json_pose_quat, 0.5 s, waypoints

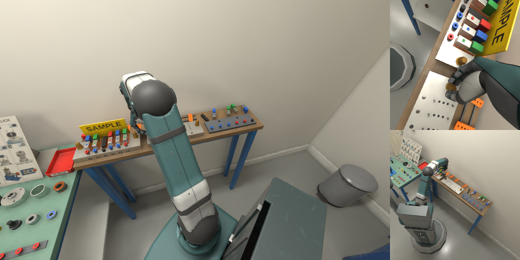R 516 -190 58, -49 -34 -80, 66 45 -60, 20, tips 15 31 124, 24 63 125, 6 69 125. Base. Head -53 44. Camera -11 108 600, 43 -57 -69, -80 -60 0
{"arm": {"position": [0.516, -0.190, 0.058], "rotation": [0.146, -0.442, -0.839, 0.281], "gripper": 0.020, "thumb": [0.015, 0.031, 0.124], "index": [0.024, 0.063, 0.125], "middle": [0.006, 0.069, 0.125]}, "base": [0.000, 0.000, 0.000], "head": [-0.924, 0.768]}

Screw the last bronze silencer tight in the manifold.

{"arm": {"position": [0.519, -0.194, 0.058], "rotation": [0.250, -0.749, -0.581, 0.195], "gripper": 0.005, "thumb": [0.020, 0.066, 0.107], "index": [0.020, 0.044, 0.118], "middle": [0.005, 0.051, 0.117]}, "base": [0.000, 0.000, -0.001]}
